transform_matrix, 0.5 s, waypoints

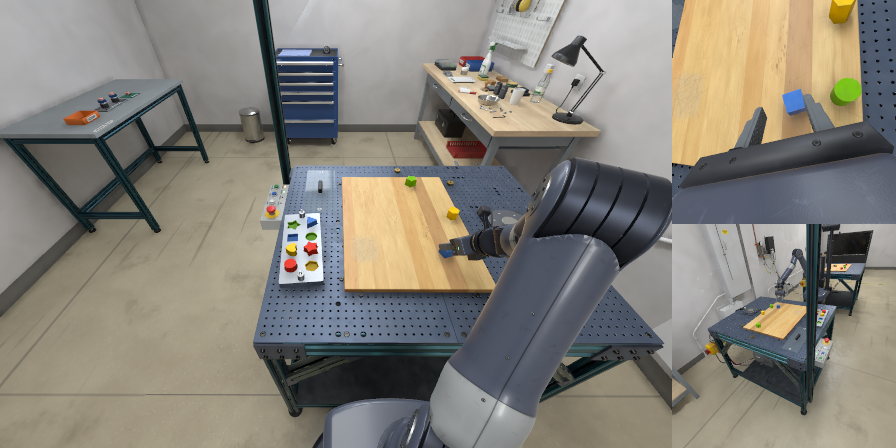R 570 -207 94, 63 19 -75, 28 -96 0, 56. Base. Head 0 43. Camera 24 153 691, 73 0 -68, 0 -100 0
matrix: 0.722 0.277 0.634 0.570 0.206 -0.961 0.185 -0.207 0.660 -0.003 -0.751 0.094; gripper: 0.056
base: 0.000 0.000 0.000
head: 0.001 0.750

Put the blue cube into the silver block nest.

matrix: 0.724 0.273 0.633 0.569 0.204 -0.962 0.181 -0.228 0.659 -0.002 -0.752 0.094
base: 0.000 0.000 0.001
